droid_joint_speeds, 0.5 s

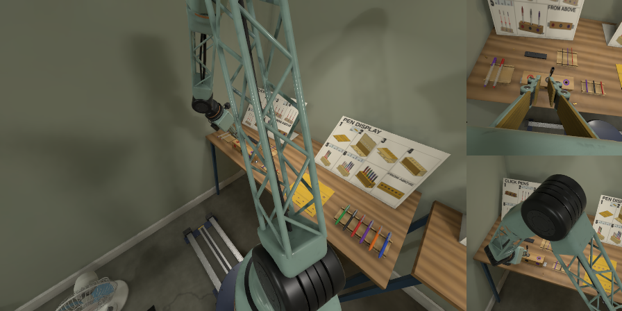R joints 14 30 124 -67 38 135, 623 -347 146, 0 -59 -81, -100 0 0, 20. Torso joints 7. Camera 45 157 684, 58 -47 -67, -63 -78 0

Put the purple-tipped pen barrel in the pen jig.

[0.26, 0.02, -0.42, 1.30, -0.04, -1.48, 0.88, 0.000]
